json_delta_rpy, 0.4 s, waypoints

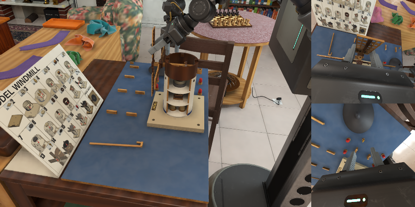R 527 -247 163, 0 1 -100, -72 -69 -1, 44. L 571 21 298, 75 1 -67, 1 -100 0, 41. Base. Camera 432 808 661, 13 -78 -61, -99 -17 1

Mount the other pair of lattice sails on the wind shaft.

{"right": {"position": {"x": 0.0, "y": 0.0, "z": 0.1}, "rotation": {"roll": 0.0, "pitch": -0.1, "yaw": 0.0}}, "left": {"position": {"x": -11.0, "y": -0.4, "z": -0.2}, "rotation": {"roll": 0.1, "pitch": 0.2, "yaw": 0.0}, "grip": 0.28}}
